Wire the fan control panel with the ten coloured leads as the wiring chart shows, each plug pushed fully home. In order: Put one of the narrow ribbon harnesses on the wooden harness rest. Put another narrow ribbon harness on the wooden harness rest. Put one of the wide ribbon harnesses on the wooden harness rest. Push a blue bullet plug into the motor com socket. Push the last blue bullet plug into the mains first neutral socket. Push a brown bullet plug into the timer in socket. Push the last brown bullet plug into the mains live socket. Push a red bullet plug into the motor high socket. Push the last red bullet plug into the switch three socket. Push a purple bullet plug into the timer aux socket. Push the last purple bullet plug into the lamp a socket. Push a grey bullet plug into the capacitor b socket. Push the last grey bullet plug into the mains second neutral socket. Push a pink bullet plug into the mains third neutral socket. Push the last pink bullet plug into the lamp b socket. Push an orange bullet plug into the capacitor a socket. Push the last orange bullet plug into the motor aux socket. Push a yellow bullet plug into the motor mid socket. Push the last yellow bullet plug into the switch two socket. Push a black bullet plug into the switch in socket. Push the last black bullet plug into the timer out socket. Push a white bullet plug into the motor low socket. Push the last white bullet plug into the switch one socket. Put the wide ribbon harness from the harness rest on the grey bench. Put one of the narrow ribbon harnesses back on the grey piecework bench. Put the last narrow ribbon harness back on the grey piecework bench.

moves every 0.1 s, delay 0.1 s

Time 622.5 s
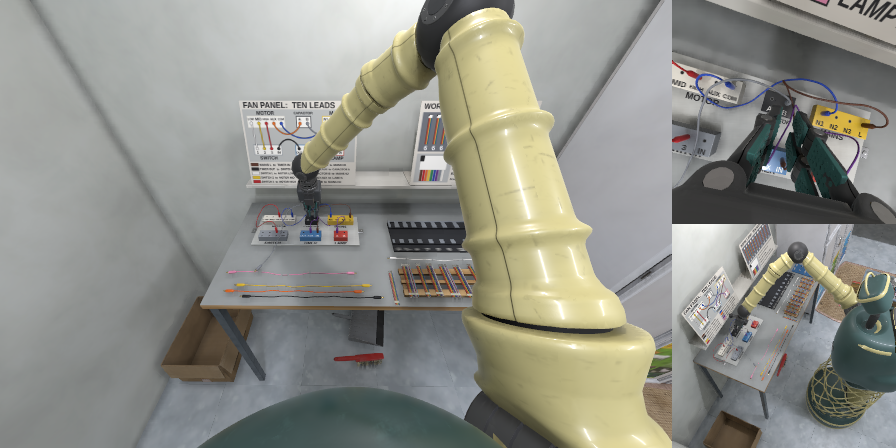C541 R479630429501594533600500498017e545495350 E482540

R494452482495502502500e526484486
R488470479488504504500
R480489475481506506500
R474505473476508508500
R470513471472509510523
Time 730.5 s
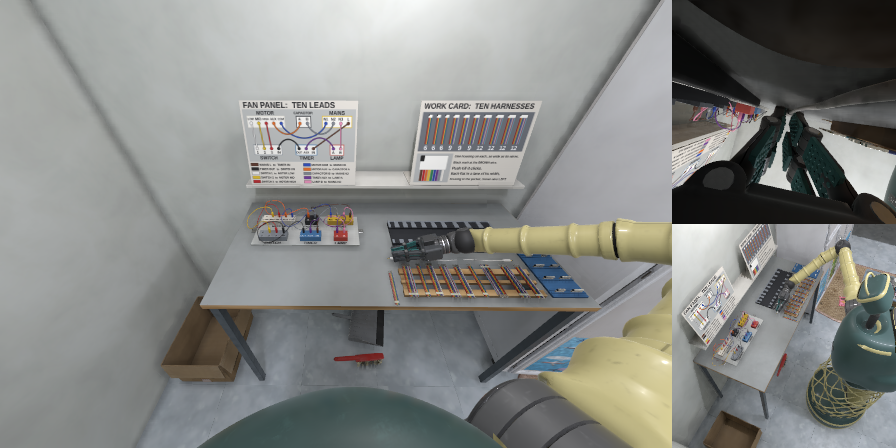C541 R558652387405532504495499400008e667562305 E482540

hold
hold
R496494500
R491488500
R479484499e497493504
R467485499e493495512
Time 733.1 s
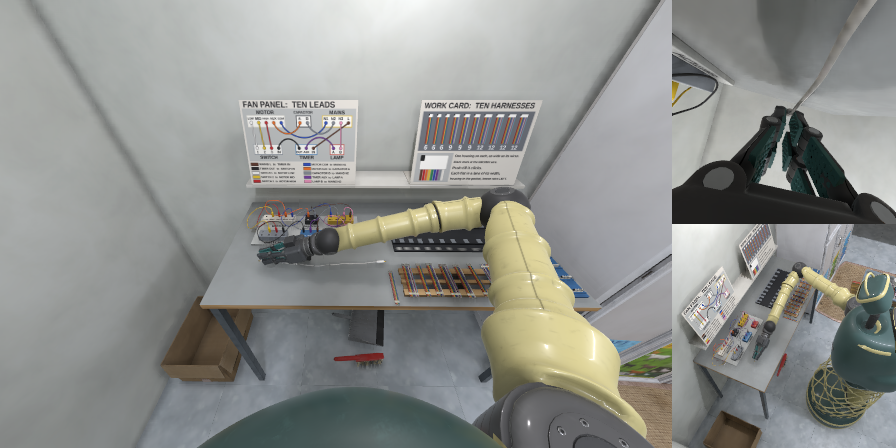C541 R439644379406533503496499400008e609587365 E482540

R452468497501500499500
R465474499501499496500
R482486504501498493500
R491494506501497492500
R494495508501497492500
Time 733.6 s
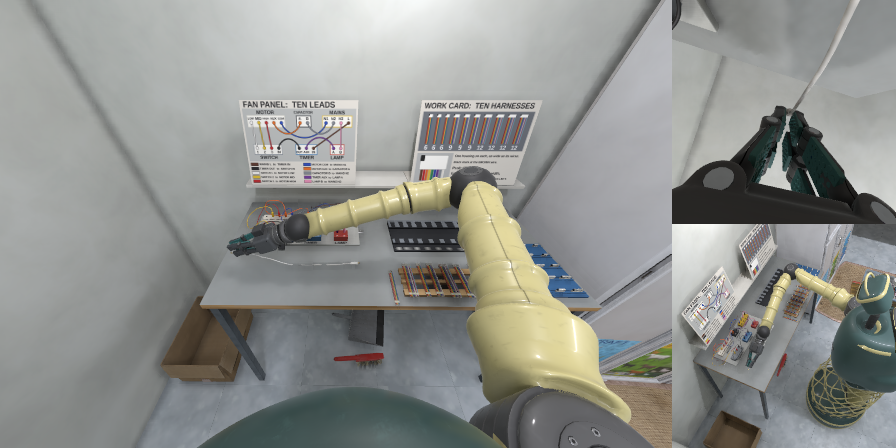C541 R420633379408539502498500400008e589576374 E482540

R494496507501497491500
R497496508501497491500
R499496508501497491500e455425487
R500496508501497491500e454432483
R500497508501497491500
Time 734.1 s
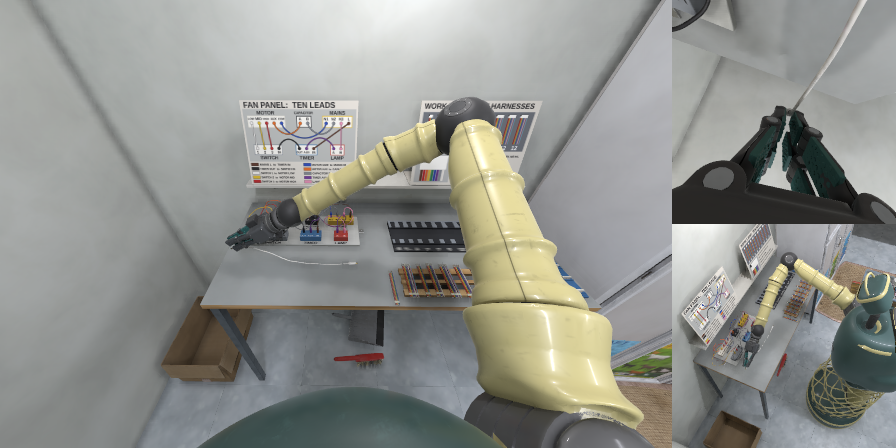C541 R419631384415553496505502400008e564531370 E482540

R499497508501497491500
R499497507501497492500e455455477
R499497508501496491500e454461476
R499496512501494488500e444461470
R498495515501492486500e437464467
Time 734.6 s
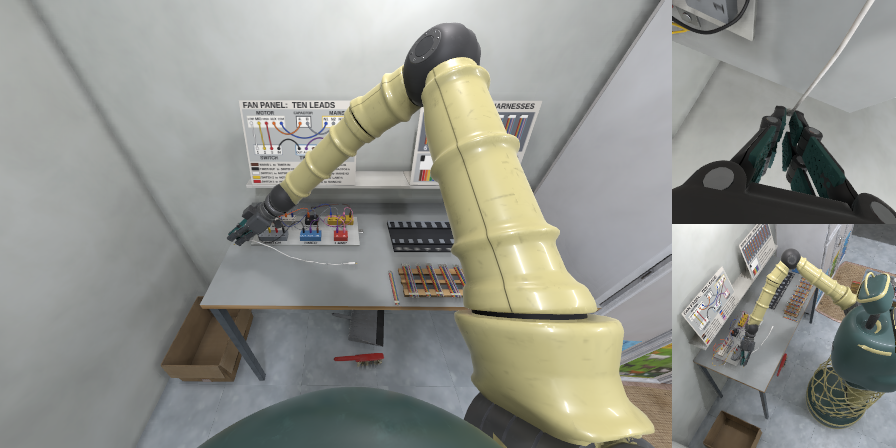C541 R419629389426566491513501401008e538506357 E482540

R497494515500491484500e440474469
R498494518501488483500e445487475
R499494524501484480500e446500481
R498494528502481478500e445511485
R498494528503479479500
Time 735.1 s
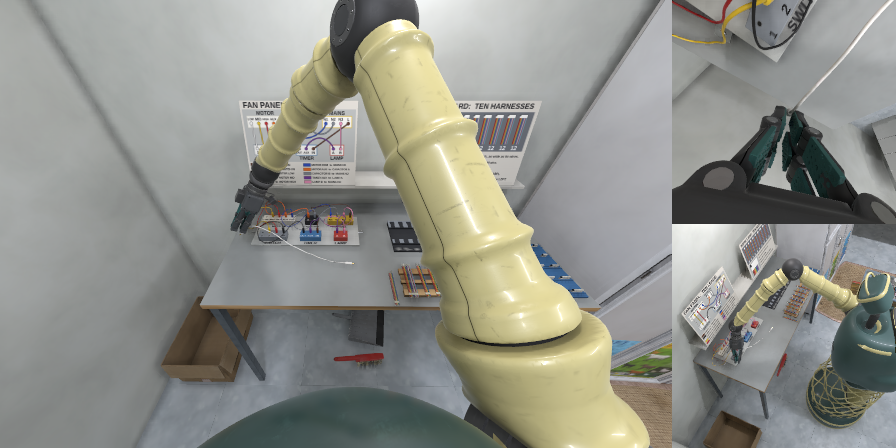C541 R418626400452585478535495406008e514500347 E482540

R499494526504477482500
R501494525505476485500
R502496525506475488500
R503496525508475491500
R504496524510474493500
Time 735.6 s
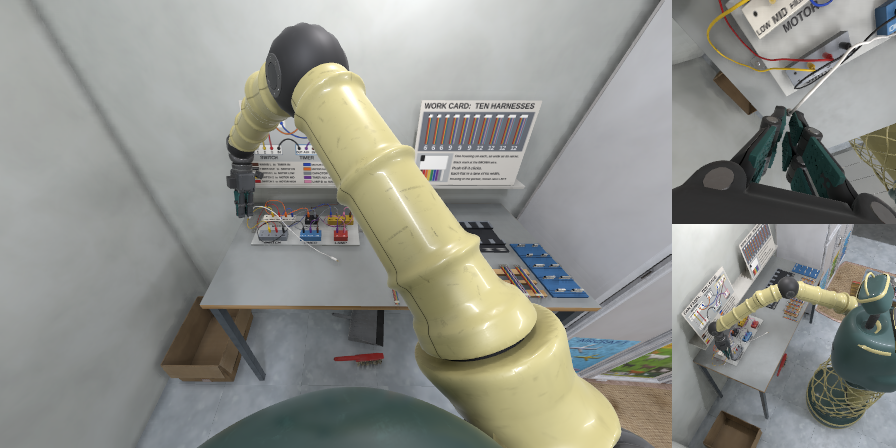C541 R420621416493597475572488431008e490513344 E482540

R506495524513473495500
R507496522515473497500
R508495522517473498500
R506496516515479499500e504485493
R503498507508489499500e506492499
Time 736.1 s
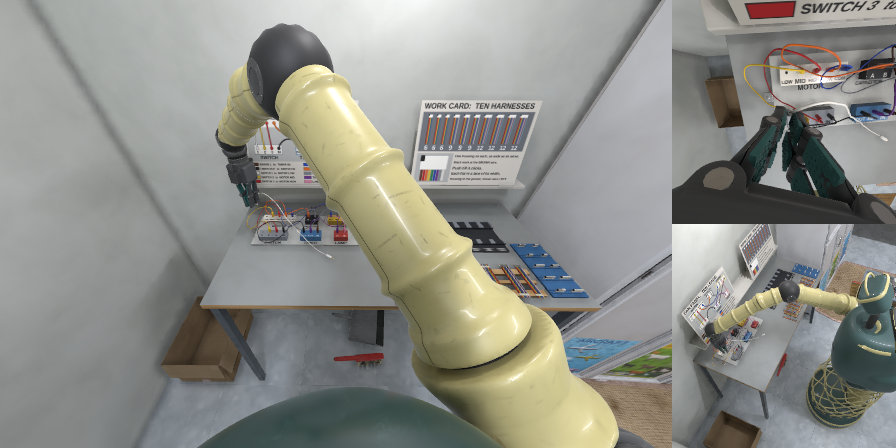C541 R423618427505600500594495466008e486512340 E482540

Re503498501
hold
R499501499
hold
hold
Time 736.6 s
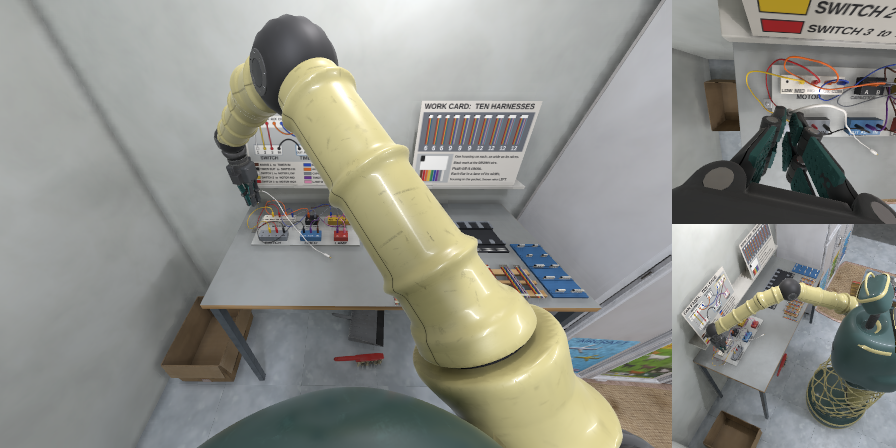C541 R424618428506600504596496472008e488510340 E482540

R501501500
hold
hold
hold
hold
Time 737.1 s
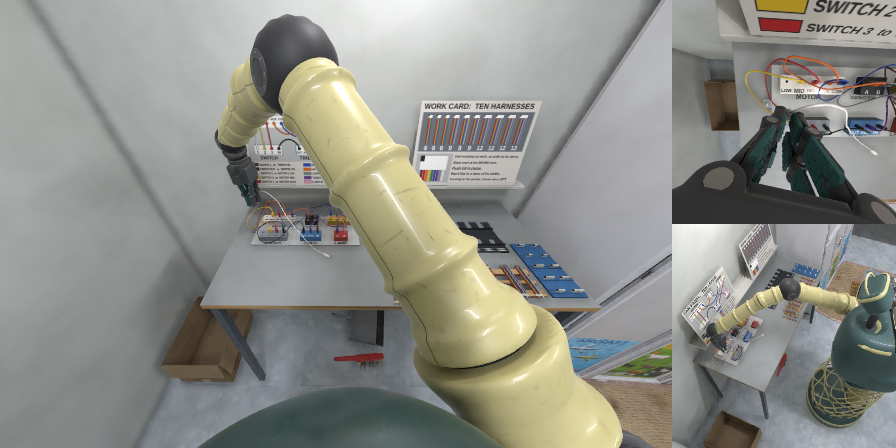C541 R424619428506600504596496472008e488510340 E482540

R504501509509490501500
R507503518518481501500
R508508517518482500500
R506515513514487500500
R503519508509492500500
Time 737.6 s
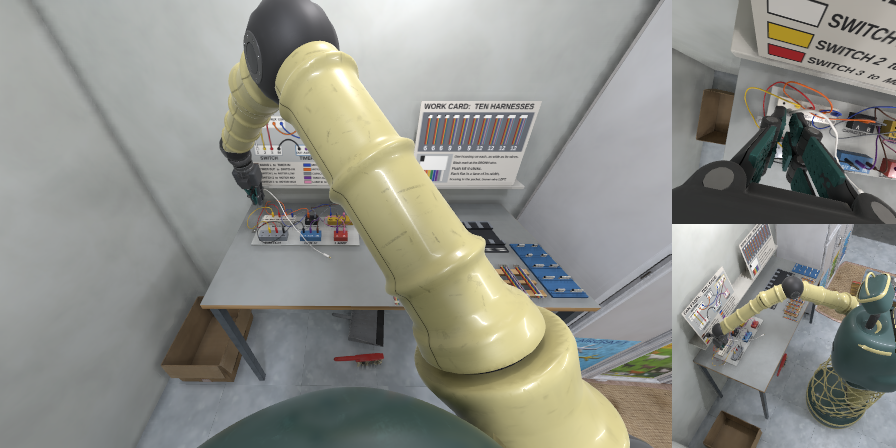C541 R427622435502597526600500493008e488505337 E482540

R502519503505497500500
R501513500502499500500
R499506499
R500503500
R500501500
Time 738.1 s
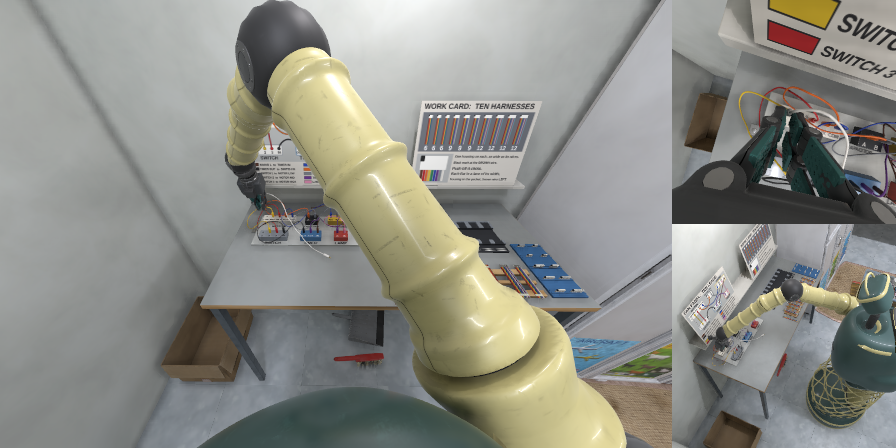C541 R427629436501595532600500498008e485507336 E482540

hold
hold
hold
hold
hold
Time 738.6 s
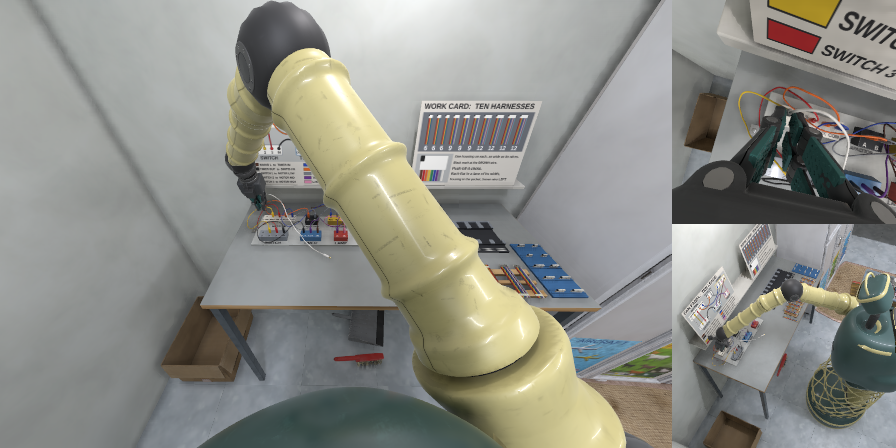C541 R427629436501595532600500498008e485507336 E482540

hold
R500499500
hold
hold
hold
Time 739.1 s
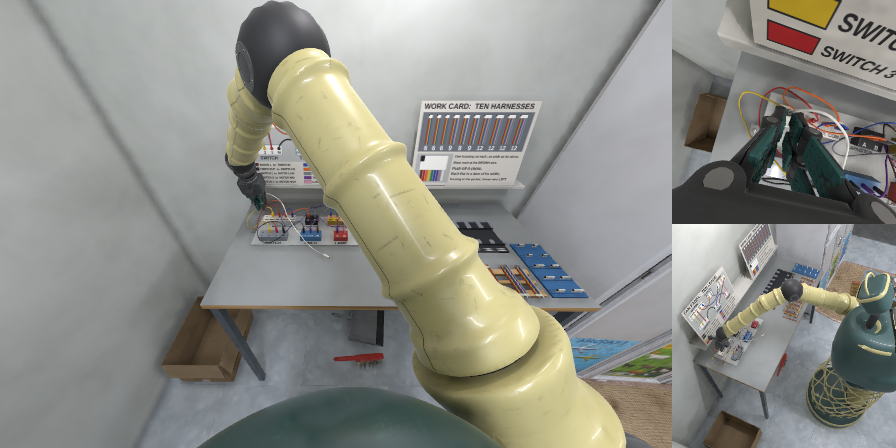C541 R427629436501595532600500498008e485507336 E482540

hold
hold
hold
hold
hold
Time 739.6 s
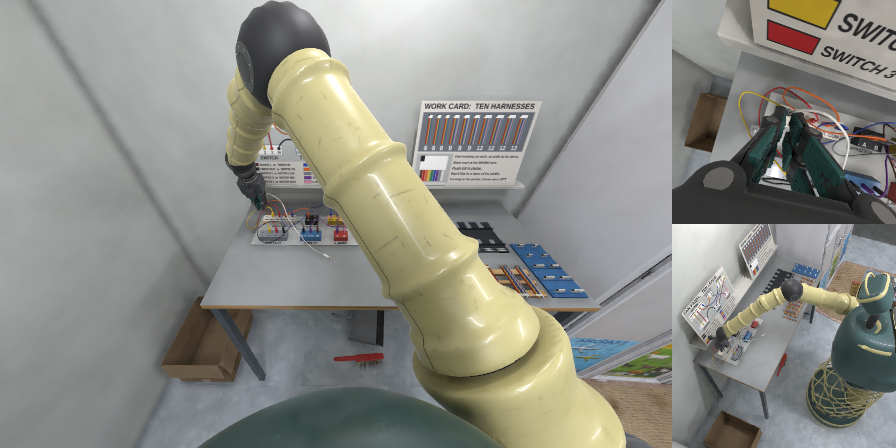C541 R427629436501595532600500498008e485507336 E482540

hold
hold
hold
hold
hold
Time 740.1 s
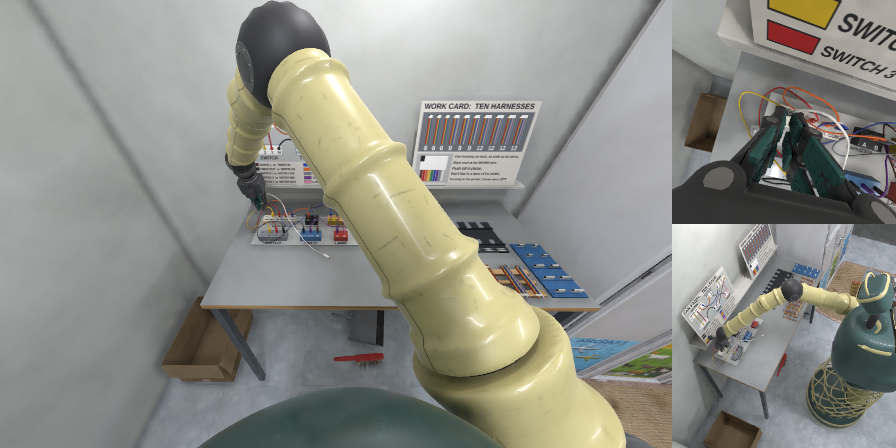C541 R427629436501595532600500498008e485507336 E482540

hold
hold
hold
hold
R499501497e502500501
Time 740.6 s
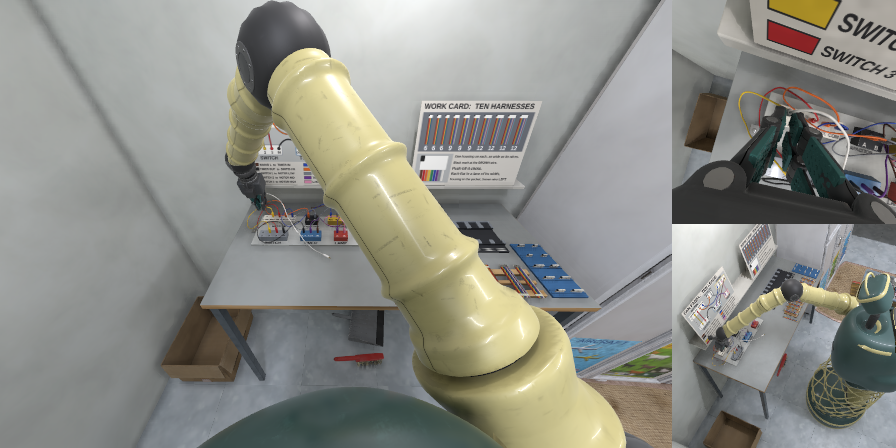C541 R427629436501595532600500498008e485507336 E482540

R499504495e503500502
R499509496e504503505
R500515498e502506507
R501522500e497511507
R500524501e495513506
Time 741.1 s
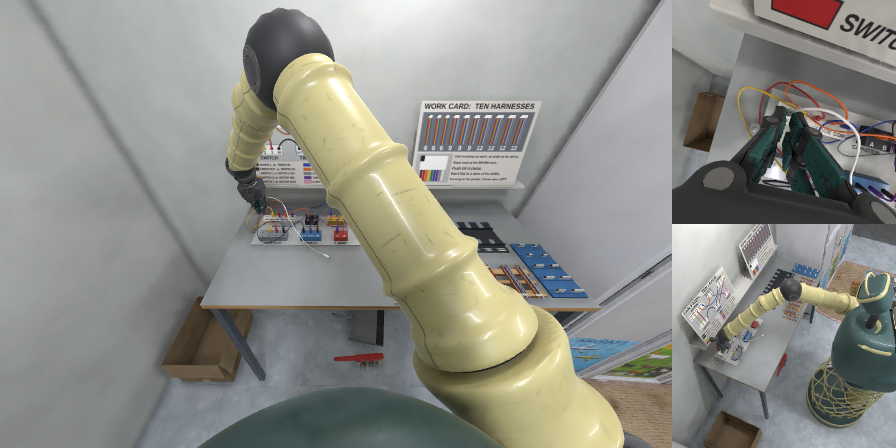C541 R427634434501595532600500498008e487508338 E482540

R499518502e496511504
R500511503e497508503
R501506503e499505503
R500504502e500503502
R499503501e500502501
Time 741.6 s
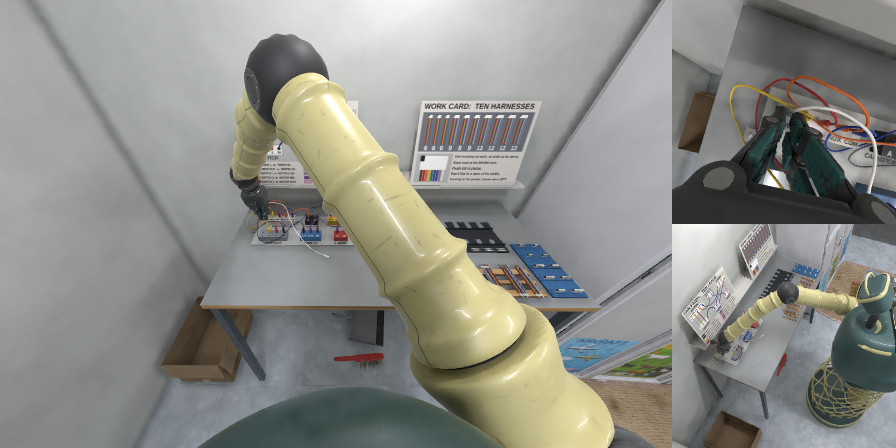C541 R427642436501595532600500498008e485514341 E482540

R500503500e499502500
R500505500e499503501
R500508500e498505502
R500509501e498505502
R500510500e498506502
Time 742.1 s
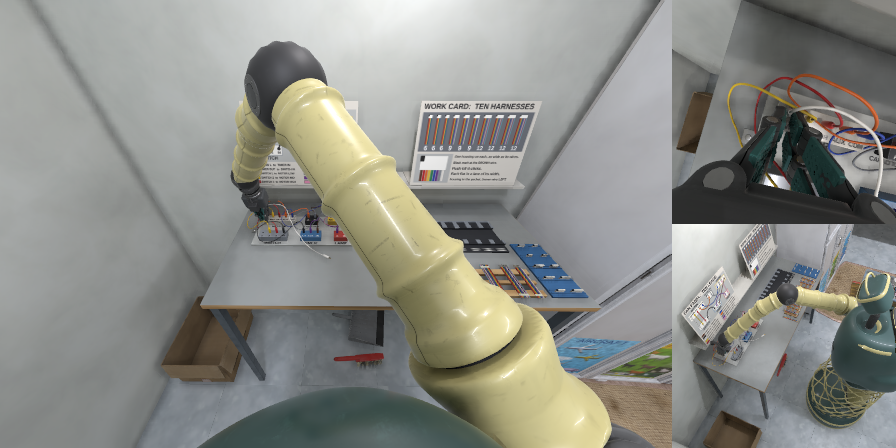C541 R427644436501595532600500498008e484516342 E482540

R500510500500500500500e498506502
R500509500e499505502
R500508500
hold
hold
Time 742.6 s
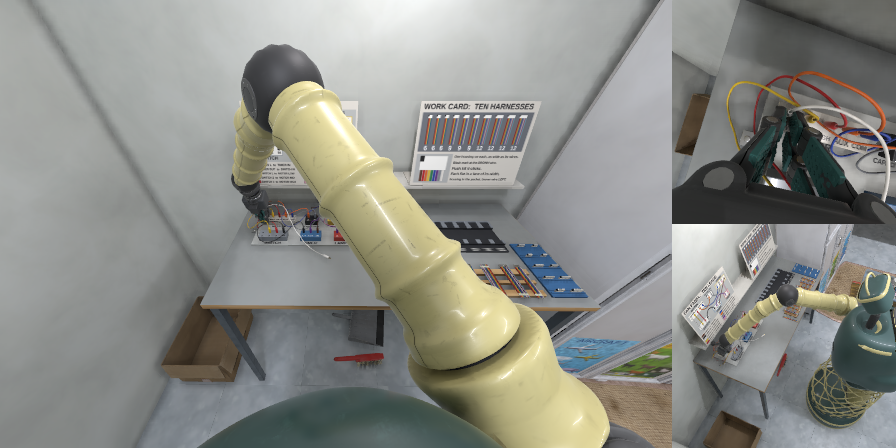C541 R427645436500594534600500498008e483516342 E482540

hold
hold
R499505500
R499503499498500500514
R499502499498500500509
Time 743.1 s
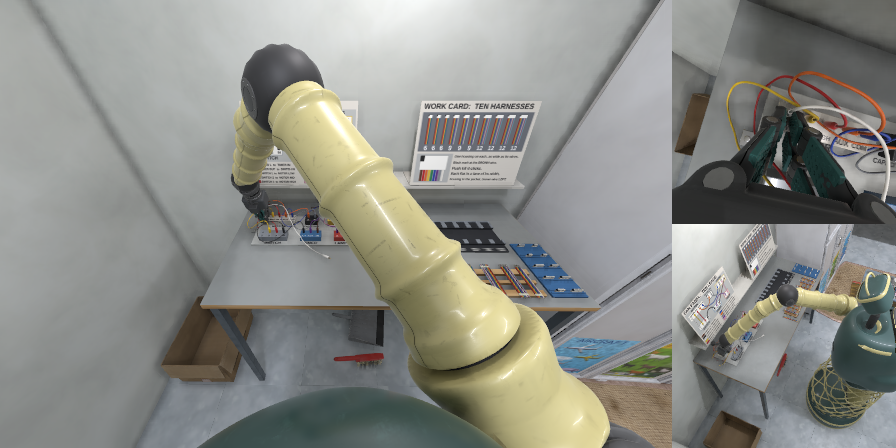C541 R427645436501594533600500498008e483516341 E482540

hold
hold
R500499500
hold
hold
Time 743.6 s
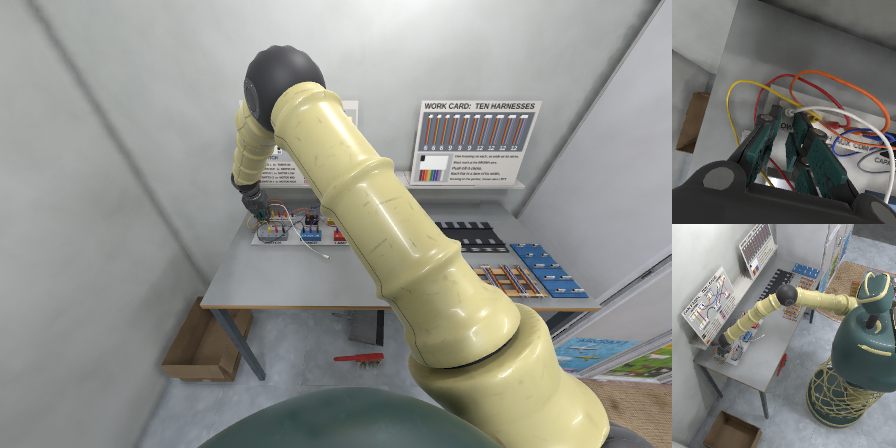C541 R427646436501595532600500498017e484517342 E482540

hold
hold
hold
hold
hold
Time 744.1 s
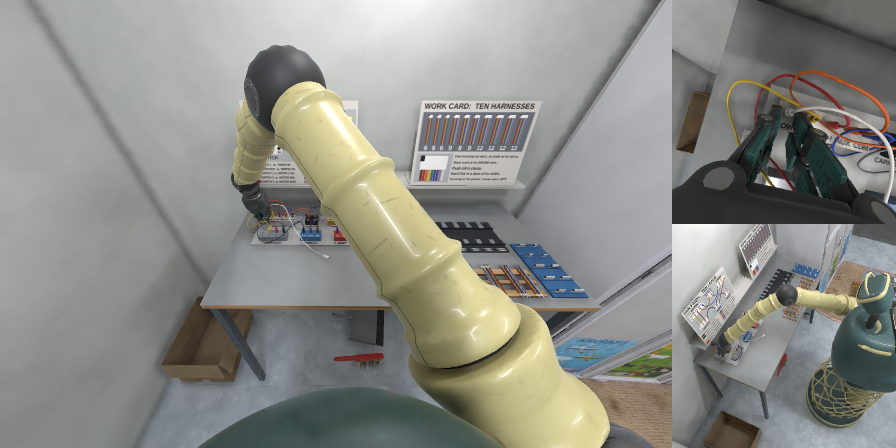C541 R427646436501595532600500498017e484517342 E482540

hold
hold
hold
hold
hold
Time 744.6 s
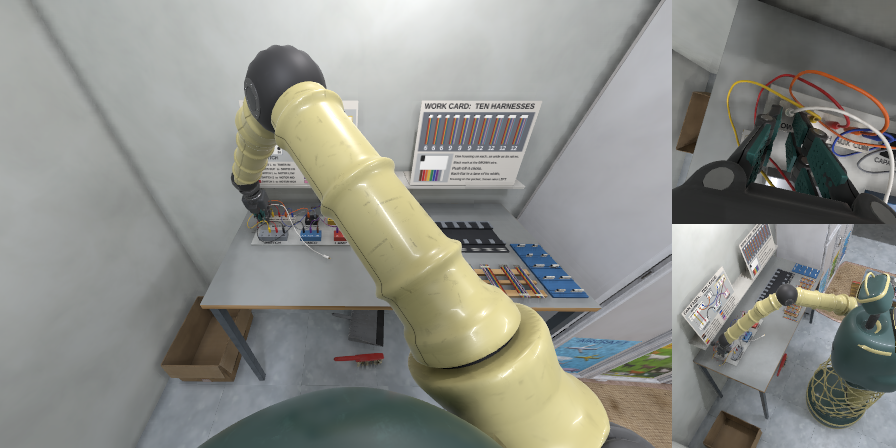C541 R427646436501595532600500498017e484517342 E482540

R500499499
R500493497
R500486494
R500474491
R500464488
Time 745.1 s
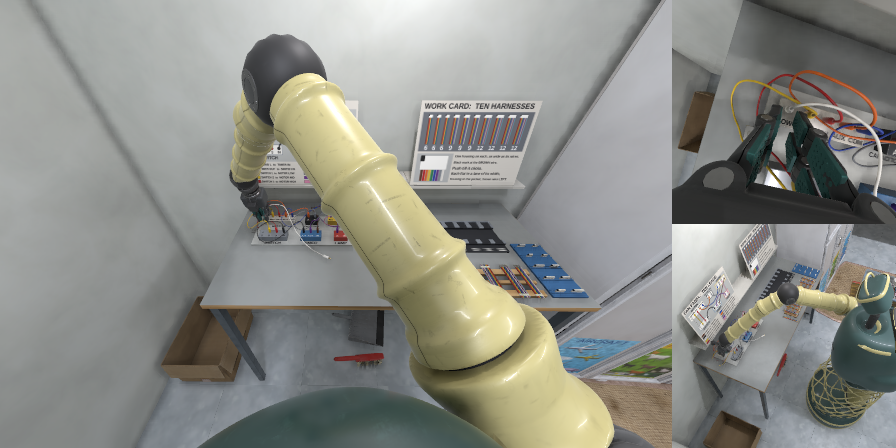C541 R427640433501595532600500498017e484511339 E482540

R500455489
R501452489
R502451488499499499500e517470485
R506453485497498498500
R515467484492495495500
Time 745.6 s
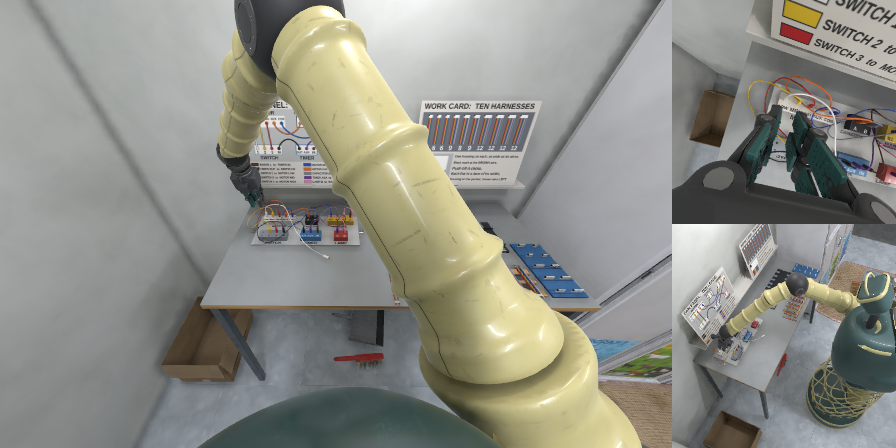C541 R427617427501595532600499499017e489498331 E482540

R523483483486491491500
R531500482481488488500
R538510481478486487500
R540514480476485486500
R540514480476485485523
